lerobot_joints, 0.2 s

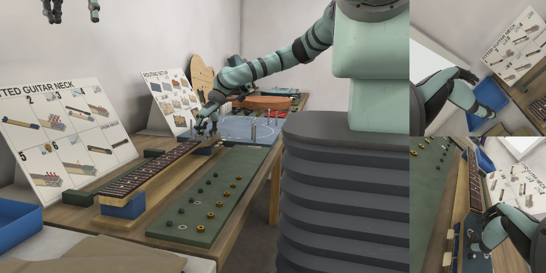R joints 33 65 -53 94 103 -45 -25, 445 -280 61, 0 0 -100, 56 83 0, 13, tips 14 21 91, 14 57 92, 6 36 62. L joints 77 75 -54 110 101 -95 82, 501 254 389, 0 0 -100, -100 0 0, 70, tips 12 2 105, 18 -80 105, 3 -81 105. Torso joints 386. Base. Camera 77 774 329, 32 -92 -24, -94 -33 0
{"right_j1.pos": 33.0, "right_j2.pos": 65.3, "right_j3.pos": -53.0, "right_j4.pos": 93.6, "right_j5.pos": 102.5, "right_j6.pos": -45.1, "right_j7.pos": -24.6, "right_grip.pos": 16, "right_thumb_x.pos": 14.1, "right_thumb_y.pos": 21.4, "right_thumb_z.pos": 90.7, "right_index_x.pos": 14.3, "right_index_y.pos": 57.1, "right_index_z.pos": 91.9, "right_middle_x.pos": 5.6, "right_middle_y.pos": 36.3, "right_middle_z.pos": 62.0, "left_j1.pos": 77.0, "left_j2.pos": 75.3, "left_j3.pos": -53.8, "left_j4.pos": 110.1, "left_j5.pos": 101.1, "left_j6.pos": -94.5, "left_j7.pos": 81.9, "left_grip.pos": 87, "left_thumb_x.pos": 12.2, "left_thumb_y.pos": 2.0, "left_thumb_z.pos": 104.7, "left_index_x.pos": 17.5, "left_index_y.pos": -80.2, "left_index_z.pos": 105.3, "left_middle_x.pos": 3.4, "left_middle_y.pos": -80.6, "left_middle_z.pos": 105.4, "t1.pos": 385.7, "forward.pos": 0.0, "left.pos": 0.0, "turn_left.pos": 0.0}

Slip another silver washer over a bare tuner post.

{"right_j1.pos": 34.2, "right_j2.pos": 65.3, "right_j3.pos": -54.1, "right_j4.pos": 97.0, "right_j5.pos": 99.4, "right_j6.pos": -45.4, "right_j7.pos": -19.8, "right_grip.pos": 17, "right_thumb_x.pos": 14.2, "right_thumb_y.pos": 21.0, "right_thumb_z.pos": 90.8, "right_index_x.pos": 14.3, "right_index_y.pos": 58.1, "right_index_z.pos": 91.9, "right_middle_x.pos": 5.6, "right_middle_y.pos": 36.6, "right_middle_z.pos": 61.6, "left_j1.pos": 77.0, "left_j2.pos": 75.3, "left_j3.pos": -53.8, "left_j4.pos": 110.1, "left_j5.pos": 101.1, "left_j6.pos": -94.5, "left_j7.pos": 81.8, "left_grip.pos": 87, "left_thumb_x.pos": 12.3, "left_thumb_y.pos": 2.0, "left_thumb_z.pos": 104.8, "left_index_x.pos": 17.5, "left_index_y.pos": -80.3, "left_index_z.pos": 105.3, "left_middle_x.pos": 3.4, "left_middle_y.pos": -80.8, "left_middle_z.pos": 105.4, "t1.pos": 385.6, "forward.pos": 0.1, "left.pos": 0.1, "turn_left.pos": 0.0}
